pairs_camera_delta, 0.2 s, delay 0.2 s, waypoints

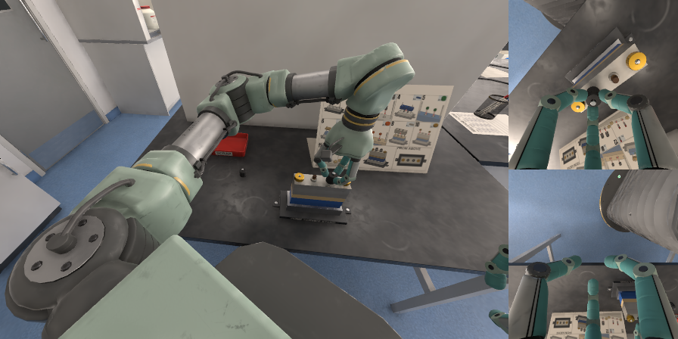R 344 180 241, 0 70 72, -80 -43 42, 41, tips 0 -29 146, 24 14 146, -24 14 146. L 205 12 475, 0 70 72, -95 -23 22, 18, tips 0 18 146, 15 -9 146, -13 -9 146. Base. Head 37 46. Camera 1332, 0 -69 -72

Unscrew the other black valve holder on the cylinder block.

R: position x=+0 y=+0 z=+0 rotation rx=+0.0 ry=+0.0 rz=-0.1 grip=+1 thumb thumb_x=+0 thumb_y=+0 thumb_z=+0 index index_x=+0 index_y=+0 index_z=+0 middle middle_x=+0 middle_y=+0 middle_z=+0 | L: position x=+0 y=-1 z=+0 rotation rx=+0.0 ry=-14.9 rz=-15.3 grip=-14 thumb thumb_x=+0 thumb_y=-10 thumb_z=-5 index index_x=-12 index_y=+7 index_z=-7 middle middle_x=+11 middle_y=+11 middle_z=-8 | base forward=+1 left=+0 turn_left=+0.1 | head pan=-0.1 tilt=+0.0
